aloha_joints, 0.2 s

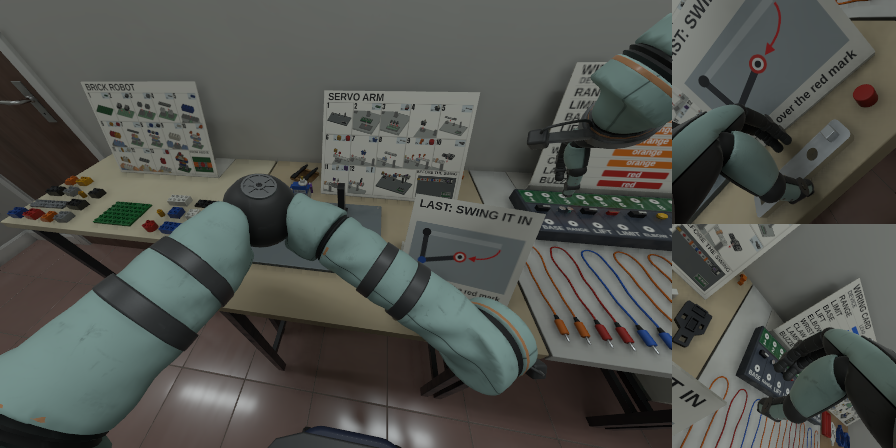R joints 131 78 -104 106 -136 102 -146, 569 -310 1031, -9 -28 -95, 95 -32 1, 32, tips 13 17 105, 18 61 105, 3 62 106. L joints 108 11 -88 104 90 -113 155, 405 -134 830, 2 0 -100, -100 3 -2, 43, tips 13 -12 105, 18 -67 106, 4 -67 105. Torso joints 154. Base. Head 9 32. Camera 210 12 1266, 68 13 -72, 15 -99 -4
[1.893, 0.187, -1.533, 1.822, 1.573, -1.972, 2.708, 0.54, 0.013, -0.012, 0.105, 0.018, -0.067, 0.106, 0.004, -0.067, 0.105, 2.285, 1.364, -1.806, 1.858, -2.381, 1.781, -2.541, 0.39, 0.013, 0.017, 0.105, 0.018, 0.061, 0.105, 0.003, 0.062, 0.106, 0.154, 0.000, 0.000, 0.000, 0.155, 0.561]

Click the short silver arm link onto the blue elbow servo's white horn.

[1.864, 0.175, -1.555, 1.808, 1.532, -1.956, 2.705, 0.53, 0.013, -0.011, 0.105, 0.018, -0.066, 0.106, 0.004, -0.067, 0.105, 2.286, 1.364, -1.807, 1.858, -2.381, 1.781, -2.541, 0.39, 0.013, 0.017, 0.105, 0.018, 0.061, 0.105, 0.003, 0.062, 0.106, 0.154, 0.000, 0.000, 0.000, 0.153, 0.561]
